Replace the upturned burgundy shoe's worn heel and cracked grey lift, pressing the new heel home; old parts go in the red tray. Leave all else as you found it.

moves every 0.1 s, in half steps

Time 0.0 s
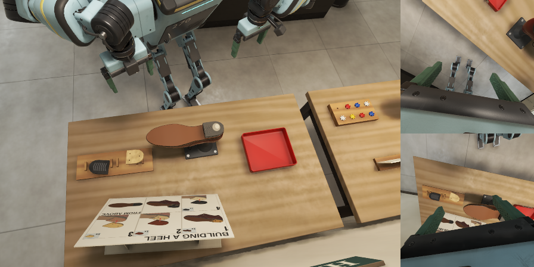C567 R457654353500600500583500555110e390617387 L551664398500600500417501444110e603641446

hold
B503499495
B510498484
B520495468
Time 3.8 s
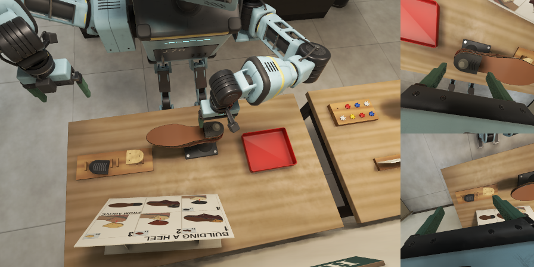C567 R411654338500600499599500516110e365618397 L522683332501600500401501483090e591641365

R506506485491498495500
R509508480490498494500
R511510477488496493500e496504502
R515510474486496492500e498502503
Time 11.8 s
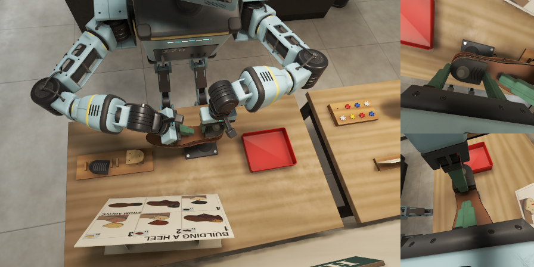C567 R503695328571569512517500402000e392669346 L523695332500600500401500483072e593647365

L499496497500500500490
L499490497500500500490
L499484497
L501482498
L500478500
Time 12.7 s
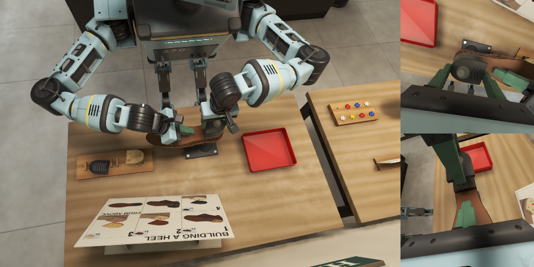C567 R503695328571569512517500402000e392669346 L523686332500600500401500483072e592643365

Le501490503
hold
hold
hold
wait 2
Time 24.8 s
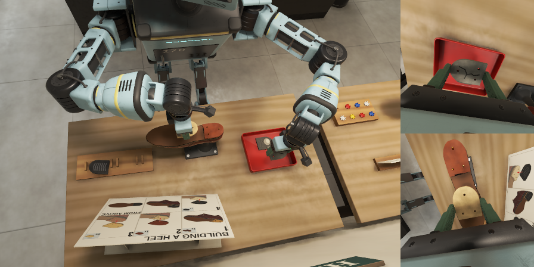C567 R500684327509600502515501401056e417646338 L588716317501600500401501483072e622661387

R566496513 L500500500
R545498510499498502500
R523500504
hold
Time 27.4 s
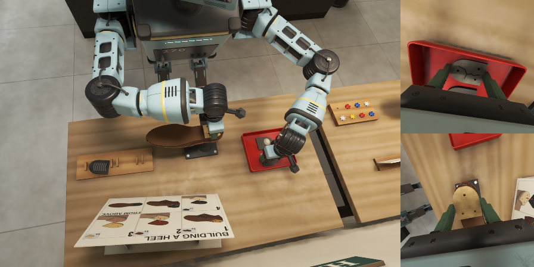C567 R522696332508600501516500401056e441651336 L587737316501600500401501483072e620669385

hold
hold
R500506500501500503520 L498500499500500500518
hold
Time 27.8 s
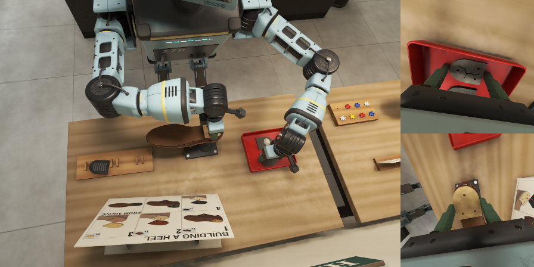C567 R522697332507600501516500401064e441651336 L587737316501600500401501483088e620669385

R500504500500500500500 L500500500
R500500500
R500488500 L499490502
R498466499 L501472503
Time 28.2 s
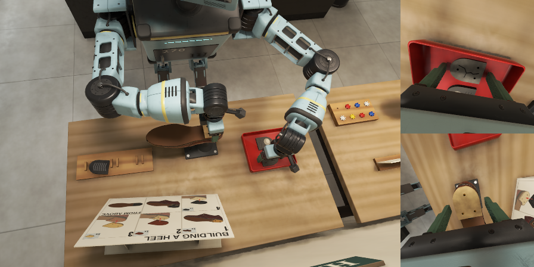C567 R522695332508600501516500401076e441651336 L587735316501600500401501483090e620669385

R487454495500510500500 L501450503
R467456490501528503500e473468503 L501434503
R441468486502546504500e451472504 L501428503e503484502
R424484483502560504500 L500432500e501470498
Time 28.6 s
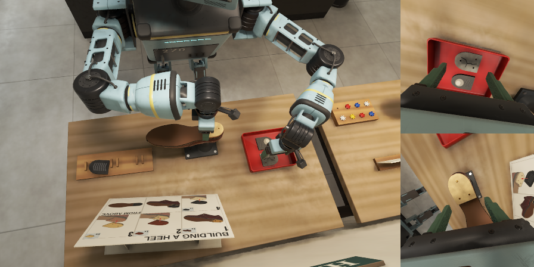C567 R513687329506600500491501400076e435645337 L587722317501600500401500483090e622664386

R416498481501566505500 L500448500
R415502478501568505500 L499456497
R415502478501568505500 L500476500
R415500478501568505500 L501490498
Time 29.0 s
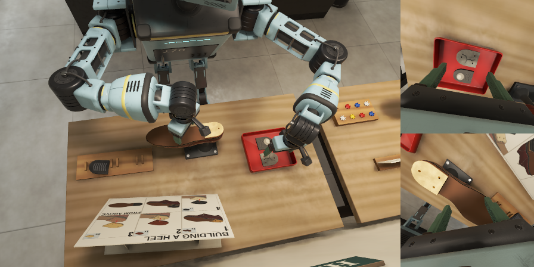C567 R495688324502600499444501417076e420644338 L587714317501600500401501483090e622659386

R414498480501568505500
R413500482500568504500e430494521 L500500500
R413500482500568504500e432490525
R414498480498570503500
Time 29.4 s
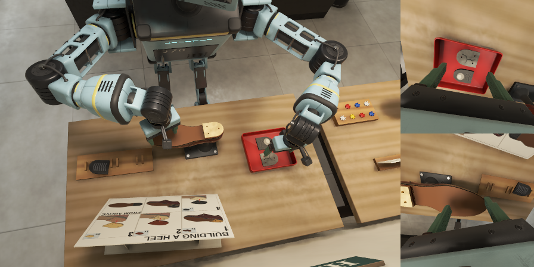C567 R476687320499600499410499455076e405642342 L587714317501600500401501483090e622659386

R417498479497568505500
R415498478497568505500
R418500477497568505500
R421504477495568504500
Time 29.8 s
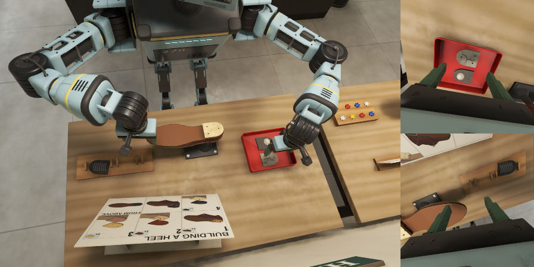C567 R458687315495600498400495505076e393643348 L587714317501600500401501483090e622659386

R423512478495568504500
R425524481495568504500
R427538485494568503500e458510529
R428550488492568502500
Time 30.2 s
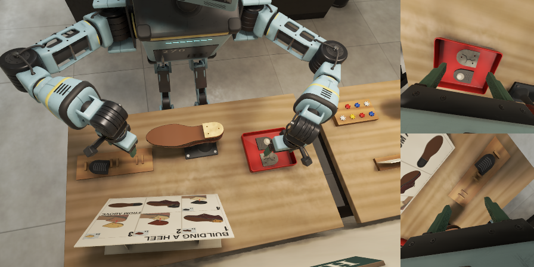C567 R442694311491600497416494554076e384645353 L587714317501600500401501483090e622660386

R430558489492568502500
R433568488492568502500
R437574489491568504500
R437574489491568504500
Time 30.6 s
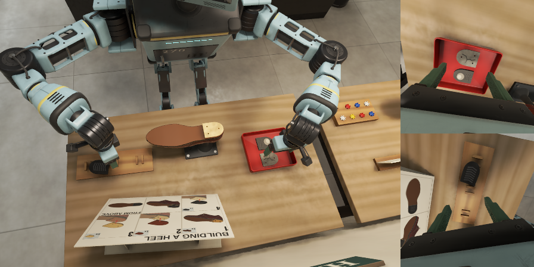C567 R428708308487599496453498588076e376651358 L587714317501600500401501483090e622660386

R439570490491566504500
R442566492492562502500
R453556493492550502500e484518516
R466540494495536501500e493506508
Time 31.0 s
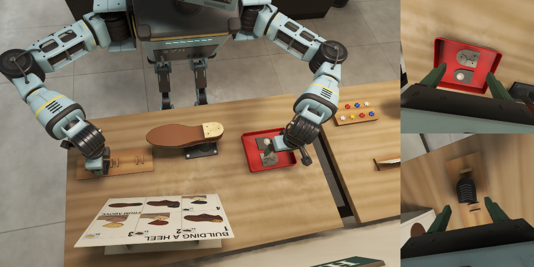C567 R417721307484599496493503600076e371657362 L587714317501600500401501483090e622660386

R481522496497522501500e499502502
Re500502500
R500502500
hold
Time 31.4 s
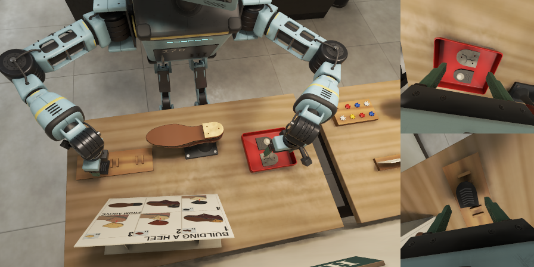C567 R415723306484599496499504600076e371657362 L587714317501600500401501483090e622659386

hold
hold
R497518498504500500500
R494536499506502501500
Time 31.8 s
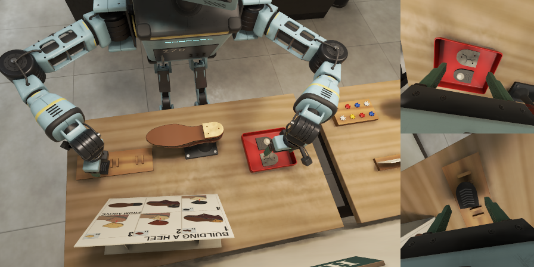C567 R415726306484599498499502600076e371658362 L587714317501600500401501483090e622659386

R493544500506502501500
R493540500
R496532500
R498522499
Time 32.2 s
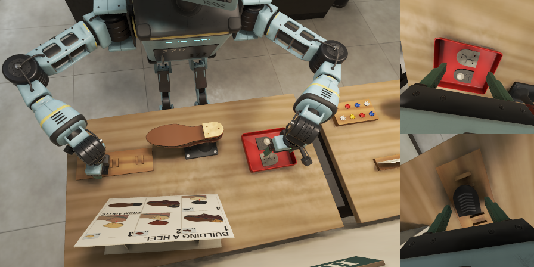C567 R414733306483599500500500600076e373661361 L587714317501600500401501483090e622659386

R500512500
R500504500
hold
R500498500500500500460
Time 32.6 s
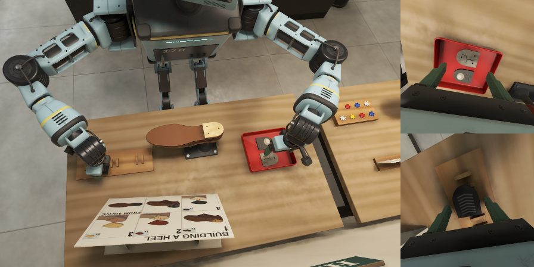C567 R414734306483599500500500600075e373661361 L587714317501600500401501483090e622659386

R500500500500500500460
R500500500500500500460
R500500500500500500460
R500498500500500500490
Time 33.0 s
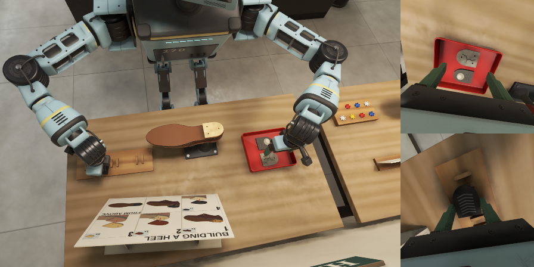C567 R414734306483599500500500600055e373661361 L587714317501600500401501483090e622659386

R500490500500500500490
R501480498500500500490
R503470499
R504466500
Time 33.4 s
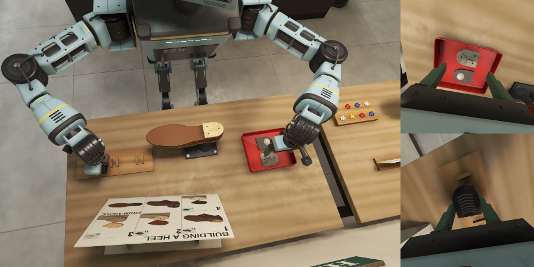C567 R414729306483599500500500600055e372660361 L587714317501600500401501483090e622659386

R503466499
R503472499
R503484499
hold
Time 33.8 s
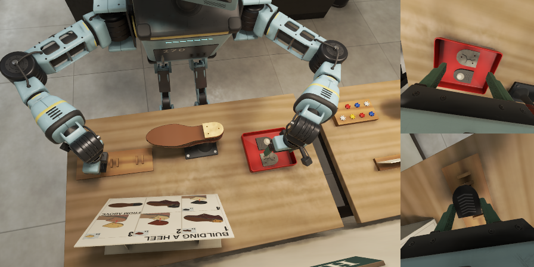C567 R415725306483599500500500600055e372658361 L587714317501600500401501483090e622659386

hold
hold
R511486502503486499500
R521472503504472498500
R535454504505458499500e511480490
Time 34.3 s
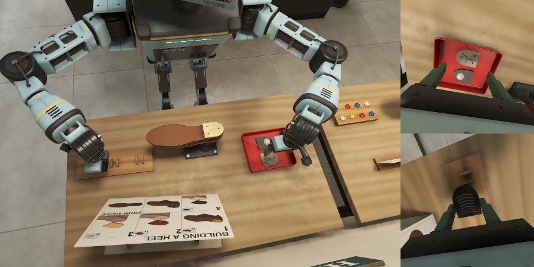C567 R417722306484599500490498599055e373657361 L587714317501600500401501483090e622659386

R542442504508446498500e514470488
R550432502509438496500
R553430501509436496500
R552434503509436496500
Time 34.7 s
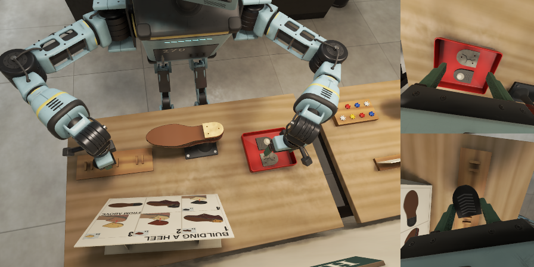C567 R427708307486599499449493586055e377652357 L587714317501600500401501483090e622659386

R551436504509436496500
R554440506509436496500
R558444511509436496500
R559454514506436497500e532472482
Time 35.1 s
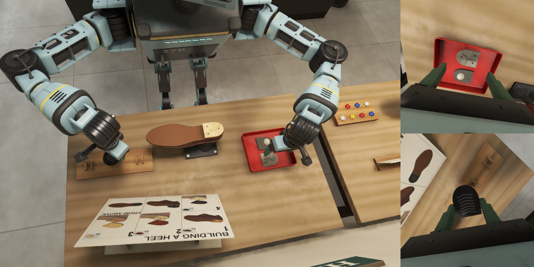C567 R438695308489599500415490552055e383647353 L587714317501600500401501483090e622659386

R560462517505436496500
R564470517505436496500
R566476518506436497500
R568482519506436497500
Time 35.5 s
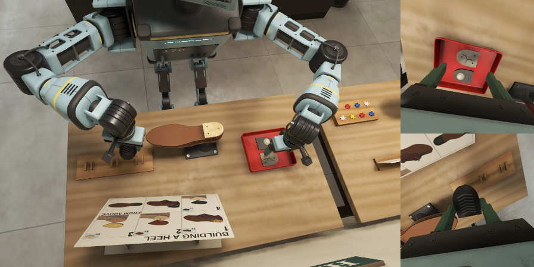C567 R452688312491600499401491506055e390643349 L587714317501600500401501483090e622659386

R567484521506436497500
R567486523505436496500
R570486523505436496500
R569486520505434496500e549490480
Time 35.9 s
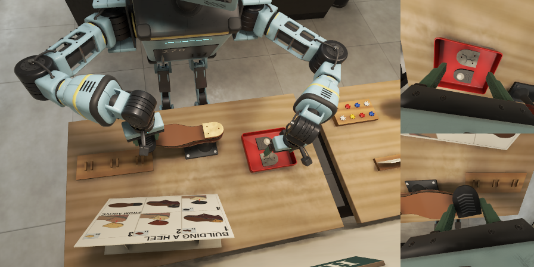C567 R467685317494600500409494459055e399642345 L587714317501600500401501483090e622659386

R569486517505436496500e548492482
R571490521502436497500e552492482
R575494523502436497500
R576494521502434497500
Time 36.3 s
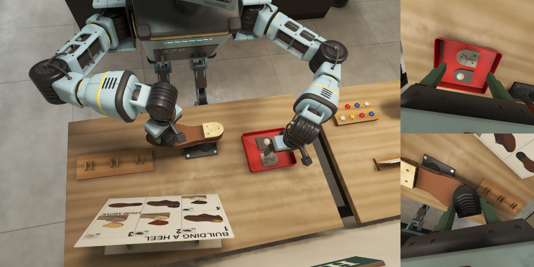C567 R482683322496600500439497421055e411640341 L587714317501600500401501483090e622659386

R574494520502434497500
R572494519502436497500
R569494520500438496500
R566496518500440496500
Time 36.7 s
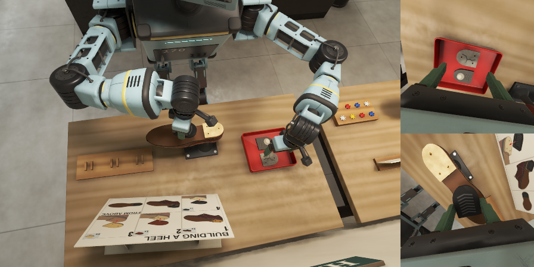C567 R498682326499600500482500402055e424641338 L587714317501600500401501483090e622659386

R558496516502446497500
R544498512501458498500
R530498508501472498500
R514498504501486498500
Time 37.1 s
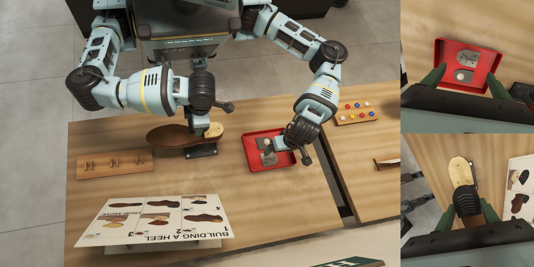C567 R508681329500600501514501401055e432642337 L587714317501600500401501483090e622659386

hold
hold
R519512504
R539524509
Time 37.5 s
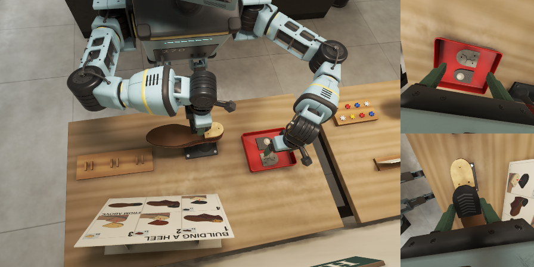C567 R510682330501600501516501401055e434642337 L587714317501600500401501483090e622659386

R557534510
R561538510498500499500
R544540507
R521534503
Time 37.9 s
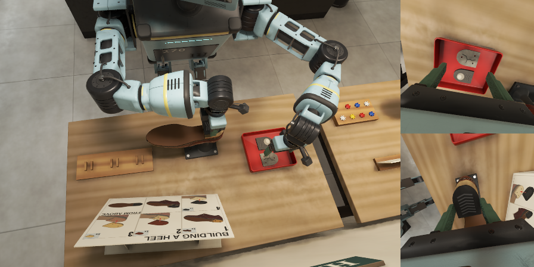C567 R521690332500600501516500401055e444646337 L588714317501600500401501483090e622659386

R507520500
hold
hold
hold
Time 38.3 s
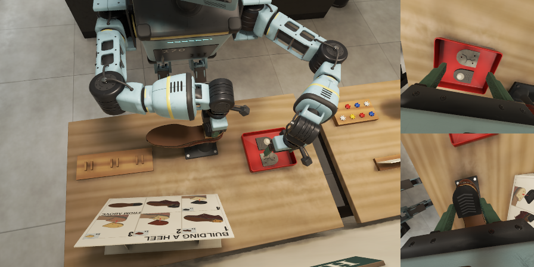C567 R522692332501600500516500401055e445647337 L587714317501600500401501483090e622659386

R497502501
R496506500
R497512498
R498514499
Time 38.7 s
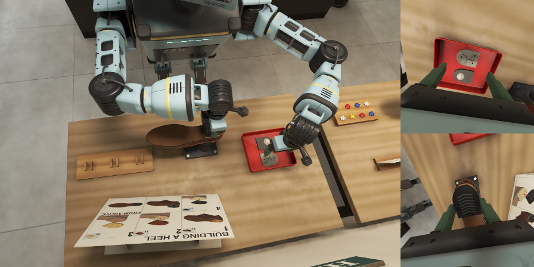C567 R521694332501600500516500401055e444648337 L587714317501600500401501483090e622659386

R500514500e500498500
R500512500
R500512500
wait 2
R497508501
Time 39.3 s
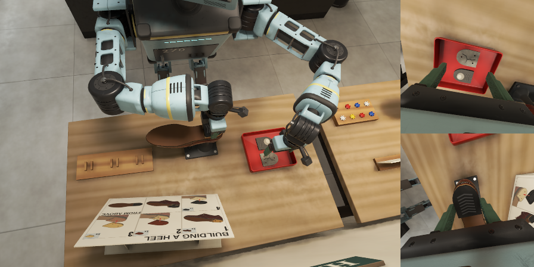C567 R521694332501600500516500401055e444647337 L587714317501600500401501483090e622659386

R497502501
R497498501
R499492502
hold
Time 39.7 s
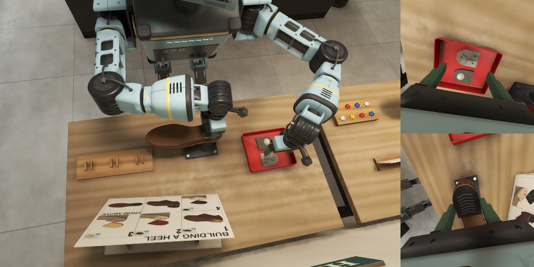C567 R521694332501600500516500401055e444647337 L587714316501600500401501483090e622659386

hold
hold
R500502500
R500506500502500501530
R500506500
